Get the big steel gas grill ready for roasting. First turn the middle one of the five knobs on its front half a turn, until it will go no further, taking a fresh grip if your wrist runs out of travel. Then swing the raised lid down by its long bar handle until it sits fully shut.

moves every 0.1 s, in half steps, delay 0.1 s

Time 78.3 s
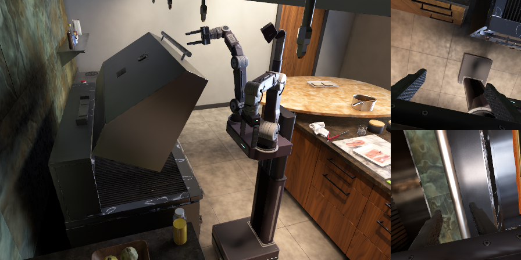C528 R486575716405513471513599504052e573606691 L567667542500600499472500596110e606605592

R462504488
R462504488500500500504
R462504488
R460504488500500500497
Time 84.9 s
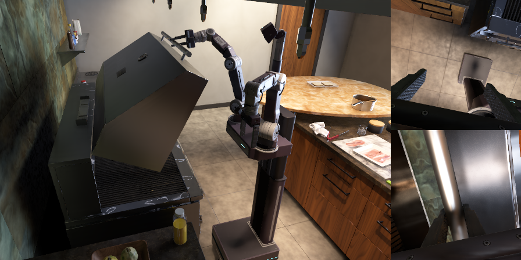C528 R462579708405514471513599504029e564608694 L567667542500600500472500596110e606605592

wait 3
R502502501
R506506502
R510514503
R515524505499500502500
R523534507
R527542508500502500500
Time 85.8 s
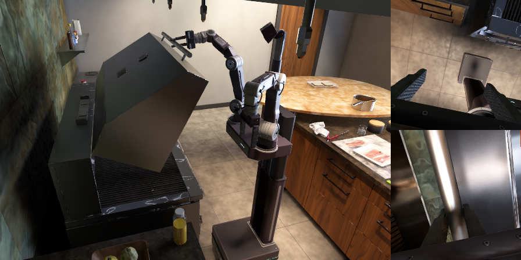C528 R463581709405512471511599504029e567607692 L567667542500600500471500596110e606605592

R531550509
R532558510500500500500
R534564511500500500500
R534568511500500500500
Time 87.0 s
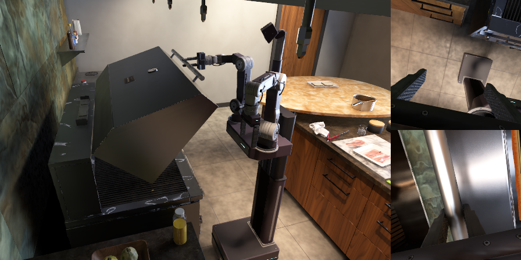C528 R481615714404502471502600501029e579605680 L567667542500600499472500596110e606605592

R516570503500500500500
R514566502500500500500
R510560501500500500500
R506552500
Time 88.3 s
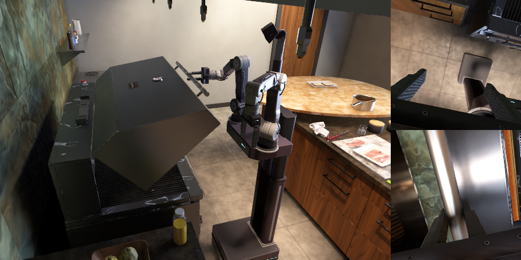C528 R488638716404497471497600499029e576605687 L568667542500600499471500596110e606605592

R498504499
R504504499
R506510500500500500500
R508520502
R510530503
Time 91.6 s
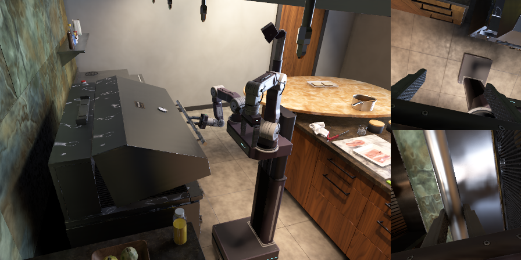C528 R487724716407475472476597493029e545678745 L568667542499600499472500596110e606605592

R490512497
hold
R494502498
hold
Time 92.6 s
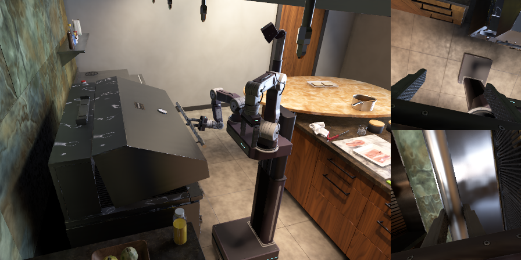C528 R486727716407475472476597493029e544681744 L567667542500600499471500596110e606605592

R494514498500500500500
R494512498
R496512499
R496512499
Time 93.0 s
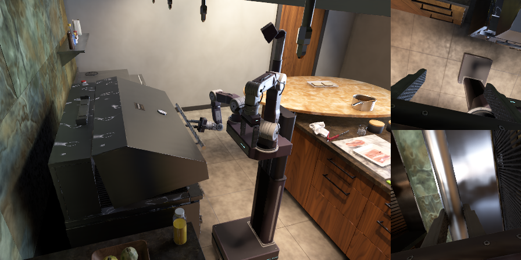C528 R485730715408474472475597493029e543684744 L567667542500600499472500596110e606605592

R494514498
R494512498
R494512498
R494512498
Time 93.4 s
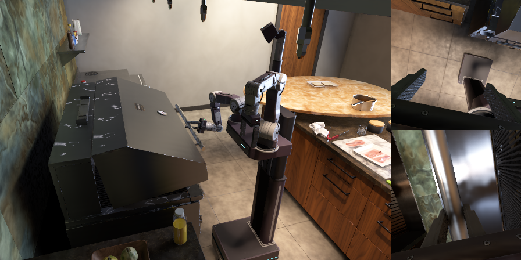C528 R485732715408474472475597493029e543687743 L567667542500600499472500596110e606605592

R494512498500502500500
R494512498
R494512498
R494514498
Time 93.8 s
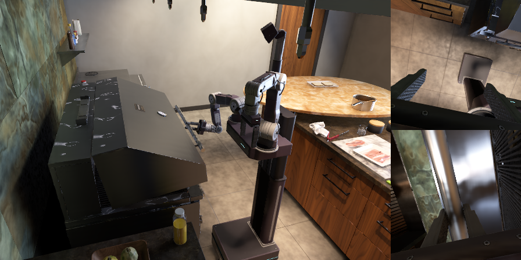C528 R484734715408473472474596493029e542689742 L567667542500600499472500596110e606605592

R494514498501500498500
R494514498
R494514498
R494514498501500498500
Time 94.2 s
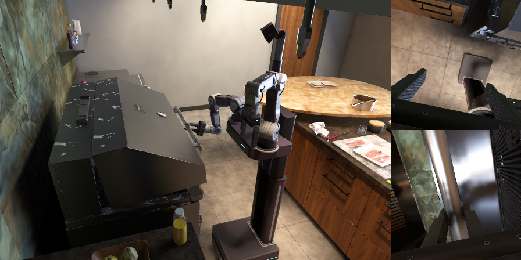C528 R483737715408473472474596492029e541692741 L567667542500600499471500596110e606605592

R494514498
R494512498
R494514498
R492514498501500498500
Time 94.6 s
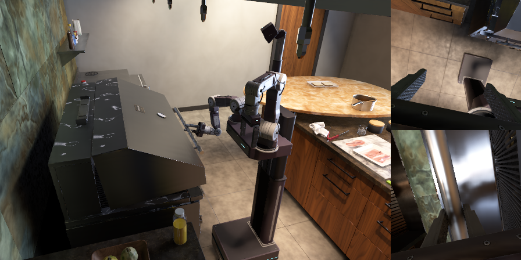C528 R483739715408472472473596492029e541695740 L567667542500600499472500596110e606605592

R492514498
R492512498
R492514498501500498500
R492514498
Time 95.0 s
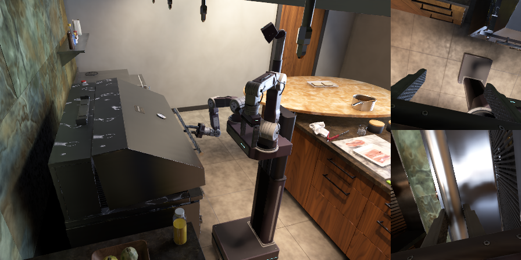C528 R482741714408472472473596492029e540697739 L568667542500600499472500596110e606605592

R492514498
R492514498501502498500
R492514498
R492514498500500500500
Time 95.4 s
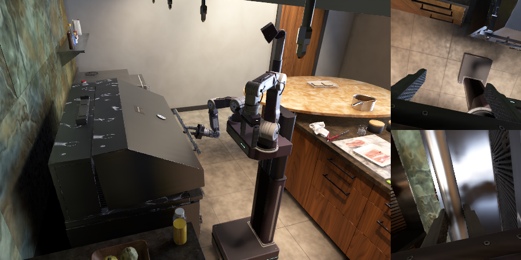C528 R481743714408471472472596492029e540699738 L567667542500600499471500596110e606605592

R492514498
R492514498
R492514498
R492514498
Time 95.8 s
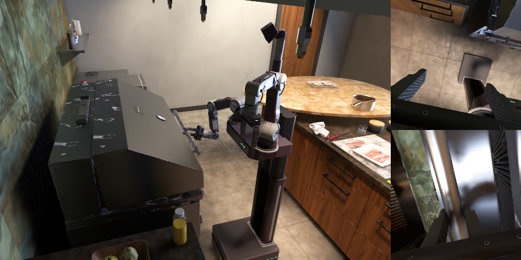C528 R480746714409470472471595492029e539703736 L567667542500600499472500596110e606605592

R492514498
R492514498
R490516497501500498500
R490516497
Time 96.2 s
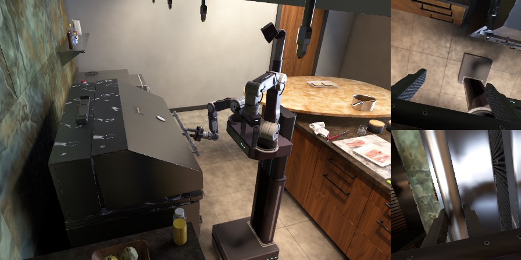C528 R479748713409470472471595492029e539705735 L568667542500600499472500596110e606605592

R492514498
R492514498
R490516497
R490516497501502498500
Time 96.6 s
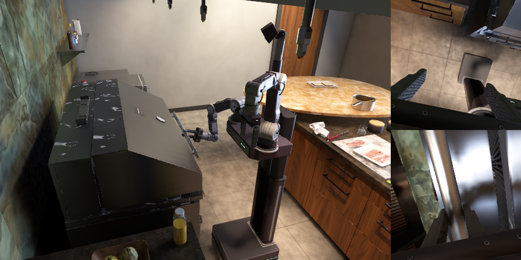C528 R478750713409469472471595491029e539707733 L568667542500600499471500596110e606605592

R490514497
R490514497501500498500
R490516497501500498500
R490516497
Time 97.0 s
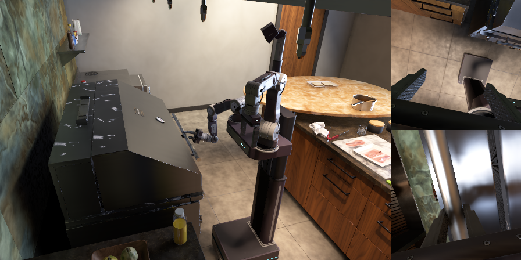C528 R477752713409468472470595491029e539710731 L568667542500600499472500596110e606605592

R490516497
R490516497501500498500
R489516496
R489516496
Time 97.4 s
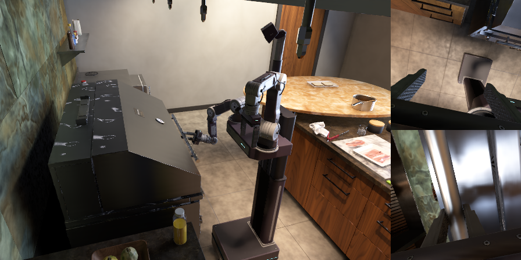C528 R476754713409468472469595491029e539713729 L568667542500600499472500596110e606605592

R496500499500500500500
R496502499501500498500
hold
hold
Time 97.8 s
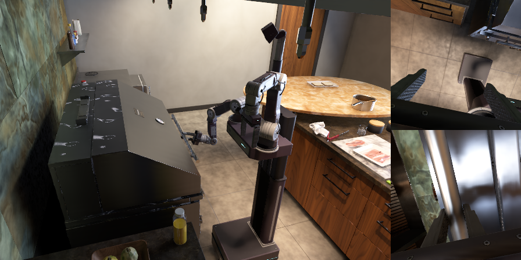C528 R476755713410467472469594491029e539713730 L567667542500600499471500596110e606605592

hold
hold
hold
R496502499501500496500
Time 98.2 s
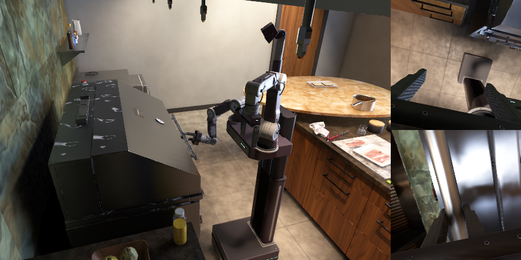C528 R476755713410467472469594491029e539713729 L568667542500600499471500596110e606605592

R494504498
R494506498
R494508498
R492510498
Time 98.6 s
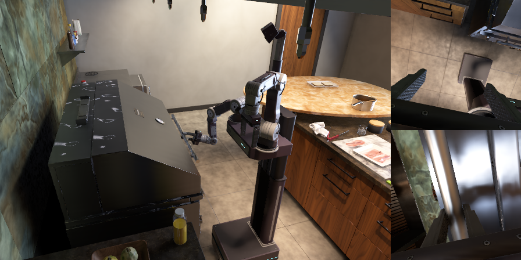C528 R476755713409468472469595491029e539713730 L568667542499600499472500596110e606605592

R492512498
hold
R490516497
hold
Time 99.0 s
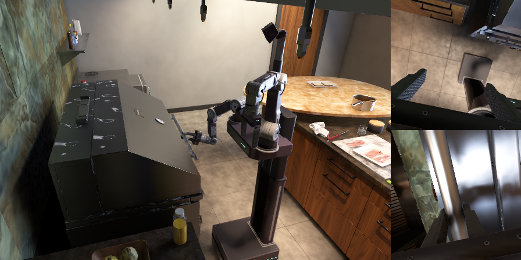C528 R476755713410467473469595491029e539713729 L568667542499600500471500596110e606605592

R494502500501500498500
R496504499
hold
hold
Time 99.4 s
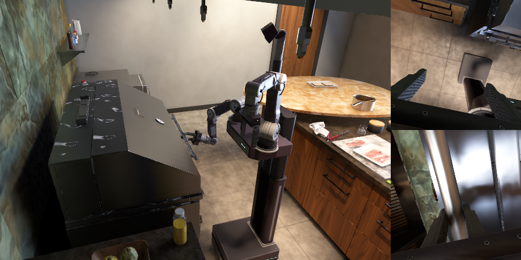C528 R476754713410467473468594491029e539713729 L567667542500600499472500596110e606605592

hold
hold
R498500499500500500500
hold
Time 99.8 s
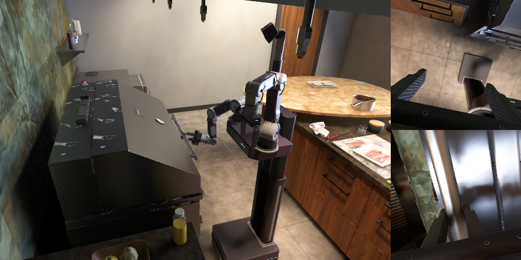C528 R476754713410467473468594491029e539713729 L568667542500600499471500596110e606605592

hold
hold
hold
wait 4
R501500498500500500515
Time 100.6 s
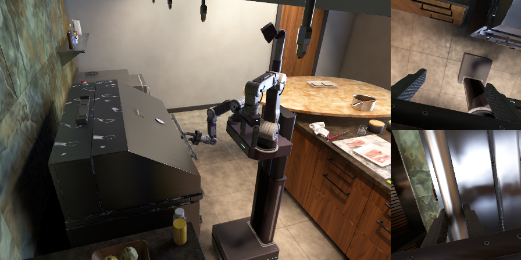C528 R476754713410467473468594491029e539713729 L567667542500600499472500596110e606605592

R500500500500500500511
R500498500
hold
hold
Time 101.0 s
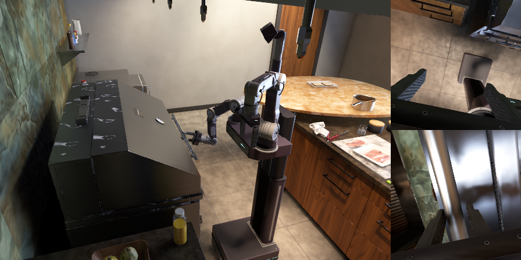C528 R476755713410467473468594491040e539713729 L567667542500600499471500596110e606605592

hold
R500498500500500500509
hold
hold
hold
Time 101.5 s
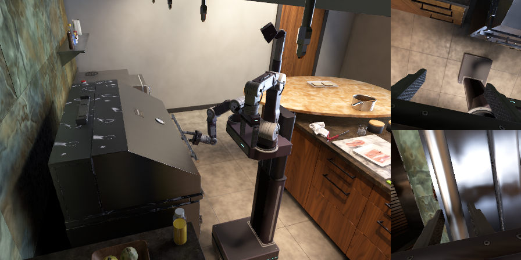C528 R476755713410467473468594491049e539713730 L567667542500600499472500596110e606605592

R501500498
R503504499501500496500
R508506500
R516506503
R524508505
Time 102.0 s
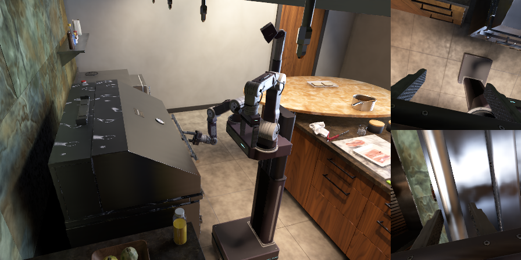C528 R477756713409469473470595491049e540713731 L567667542500600499472500596110e606605592

R529508509
R534510511501500498512
R538510514502500494500
R537508516504500489527
